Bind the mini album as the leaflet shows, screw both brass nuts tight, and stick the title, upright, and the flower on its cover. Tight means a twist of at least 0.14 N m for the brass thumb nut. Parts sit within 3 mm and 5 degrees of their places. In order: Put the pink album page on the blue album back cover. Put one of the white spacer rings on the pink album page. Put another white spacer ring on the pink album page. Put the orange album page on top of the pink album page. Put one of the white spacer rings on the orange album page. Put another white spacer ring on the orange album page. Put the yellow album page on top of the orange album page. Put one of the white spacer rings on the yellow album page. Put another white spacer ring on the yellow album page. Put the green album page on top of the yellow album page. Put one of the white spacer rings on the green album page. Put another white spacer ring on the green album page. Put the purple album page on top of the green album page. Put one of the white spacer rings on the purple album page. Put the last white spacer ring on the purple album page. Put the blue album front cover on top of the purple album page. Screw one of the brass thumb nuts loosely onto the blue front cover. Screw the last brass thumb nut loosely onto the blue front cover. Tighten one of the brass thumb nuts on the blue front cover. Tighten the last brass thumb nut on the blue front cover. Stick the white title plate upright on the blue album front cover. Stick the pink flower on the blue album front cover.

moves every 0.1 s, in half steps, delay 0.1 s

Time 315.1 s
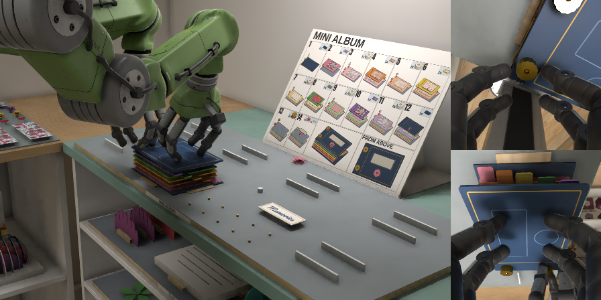C519 R480601542479593530418500443036t518474646i518526647m482526647r482474647e459551455 L455602557496600494586500449027t518521646i518478646m482479647r482522646e391540521

Li500504500m500505500r500495500
L500500498t500501500i500504500r500495500
Lt500501500i500504500m500503500
Ri500502501 Lt500496499i500505498m500506498r500495498
Lt500489496i500514494m500514494r500487494
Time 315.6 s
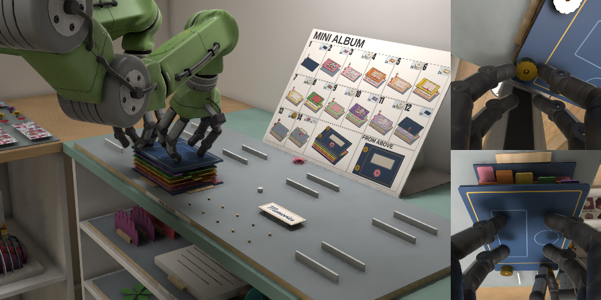C519 R480601543479593530418500443037t518474646i518526646m482526647r482474647e459551455 L455602557496600494586500449020t518519646i518483647m482485647r482515646e391540521

Lt500483493i500522490m500522489r500480490
Lt500484493i500523489r500482491
Lt500484494m500514493
Ri500502502
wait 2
L494498504500544500500t500485494i500521491m500512494r500488494
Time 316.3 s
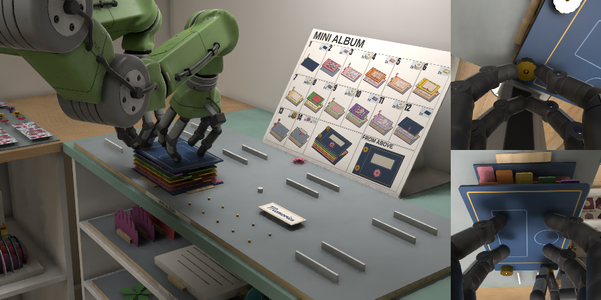C519 R480601542479593530418500443036t518474646i518526647m482526647r482474647e459551455 L455602557496600494586500449015t518515646i518485646m482495643r482506642e391540521

L490498508500588500500t500486494r500488495
L490498512500606500500i500520492m500511495r500489495
L492500512500608500500t500487494i500519492m500510495r500490495
Re498500498 L494498514502610500500t500487495m500510496r500490496e500526500
L498498514502610500500t500488495i500518493m500509496r500491496
